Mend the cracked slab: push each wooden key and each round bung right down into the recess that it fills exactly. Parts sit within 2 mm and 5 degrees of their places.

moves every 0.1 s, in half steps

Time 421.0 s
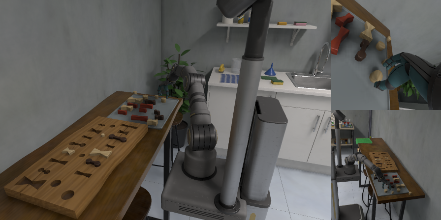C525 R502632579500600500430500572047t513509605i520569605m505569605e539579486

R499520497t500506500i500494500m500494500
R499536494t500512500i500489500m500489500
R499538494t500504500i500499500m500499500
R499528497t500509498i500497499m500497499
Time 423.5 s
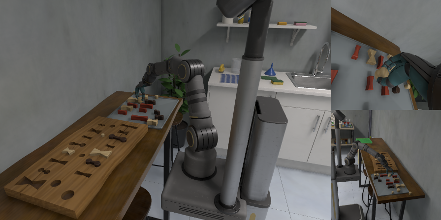C525 R468622538497600498435500576025t513521604i520559605m505559605e531557459

R411502379498506503500
R412504377496506502500
R415502375
R418500374496504502500
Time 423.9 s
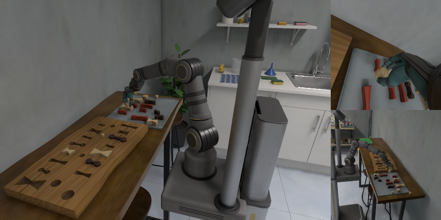C525 R453622519496600497437500578025t513521604i520559605m505559605e529554450

R422498372498504503500
R425498371498506503500
R428498370
R432498371496506502500
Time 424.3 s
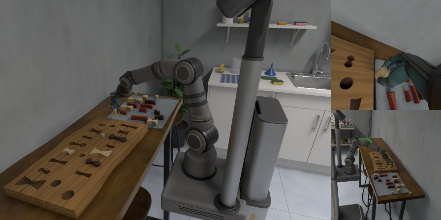C525 R441622498494600496439500580025t513521604i520559605m505559605e527553443

R437498367496506502500
R443498364498506503500
R446496360498506503500
R448496357
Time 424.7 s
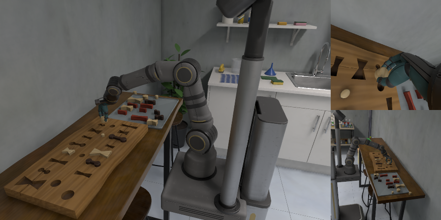C525 R432622477493600495442500581025t513521604i520559605m505559605e526553439

R452496357498506503500
R458498356
R462500356498506503500
R467500352
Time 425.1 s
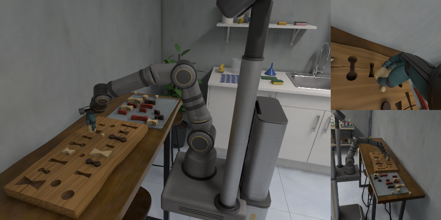C525 R424621454491599494444500583025t513521604i520559605m505559605e522554436

R470500352498506503500
R474498349
R477498351496506502500e454522476
R480500351
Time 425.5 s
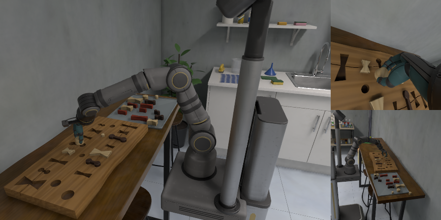C525 R420621433490599494446500584025t513521604i520559605m505559605e516556432

R484502351498506503500
R488502349
R490504350498506503500
R491508355
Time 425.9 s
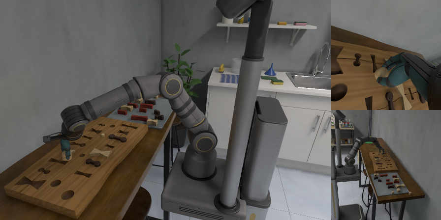C525 R417621405488599493449500586025t513521604i520559605m505559605e507561425

R492514377498504503500
R492520403
R495516440499502502500
hold
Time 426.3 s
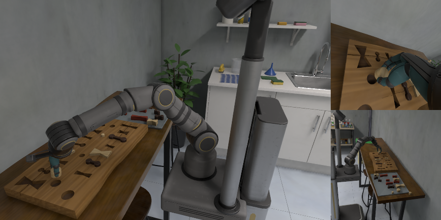C525 R416624389487599493451500587025t513521604i520559605m505559605e501568417

hold
hold
hold
R497518501t502516495
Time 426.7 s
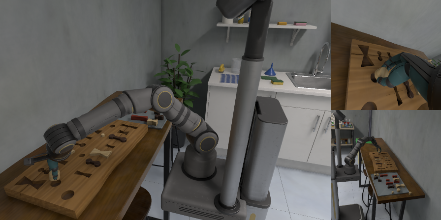C525 R416624386487599493451500587025t513521604i520559605m505559605e500569416

R496532500501500498500
R494536501
R497528501
R501516503501500498500
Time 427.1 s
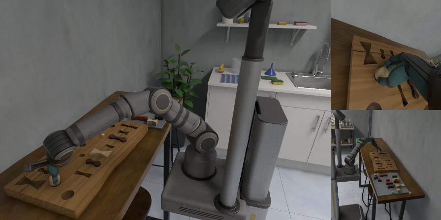C525 R415630386487599493451500587025t513522604i520559605m505559605e499570415

R502508504503500495500
R496504502509500485500
R493506500514500473500
R493506500512500477500
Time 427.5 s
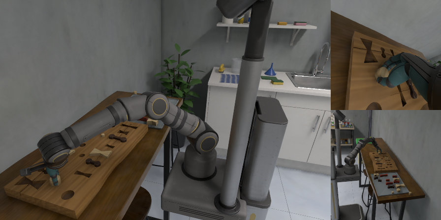C525 R415631386496600498451499587025t513522604i520559605m505559605e496574413

hold
hold
R501498503501500498500
hold
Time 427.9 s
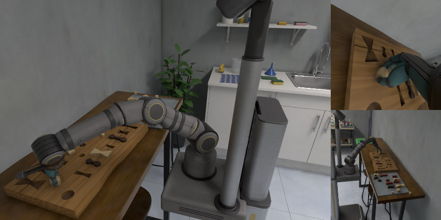C525 R415631386500600501451500587025t513522604i520559605m505559605e494578411

hold
hold
R501502503t501511497i499494499m500495499
R502504501t500504500i500498500m500498500
Rt500499500i500501500m500501500
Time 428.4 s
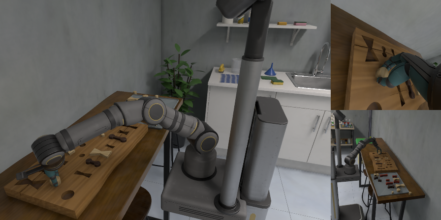C525 R415632386500600501451500587026t513521604i521560606m505560605e494578411

R501498503t500499500i500501500m500501500
R499484506t500499500i500502500m500502500
R495472511t500498500i500502500m500502500
R485476528t500494500i500506500m500506500
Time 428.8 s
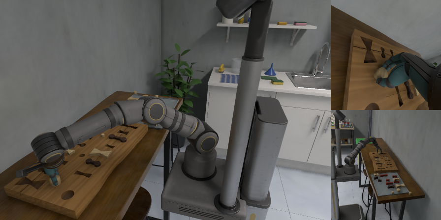C525 R414630387500600501451500587031t513519604i521562606m505562605e494577411

R475488544t500493500m500506500
R476504539t500494500m500504500
R483514527499500502500t500499500
R492518516
